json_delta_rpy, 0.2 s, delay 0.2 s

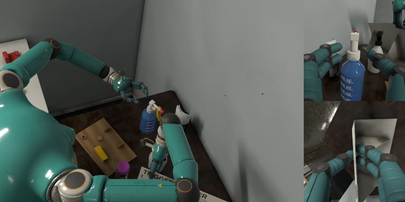R 359 -267 936, -43 -26 -86, 74 44 -50, 0, tips 0 -7 145, 12 8 147, -12 8 146. L 571 72 877, 19 -98 10, -98 -19 0, 44, tips 0 31 145, 12 -30 147, -12 -30 147. Base. Camera -138 -643 2300, 42 39 -82, 78 -62 11

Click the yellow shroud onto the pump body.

{"right": {"position": {"x": -7.7, "y": -6.9, "z": 0.0}, "rotation": {"roll": -0.1, "pitch": 0.1, "yaw": 1.4}}}
